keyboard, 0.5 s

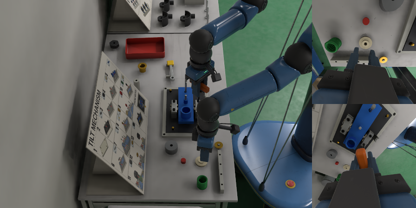R 108 1133 1098, 0 100 0, 73 0 68, 21. L 118 1229 894, 0 100 0, 22 0 97, 30. Base. Camera 1286, -3 74 68, 100 4 0

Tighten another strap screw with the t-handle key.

R> r28 w1 q14 x11
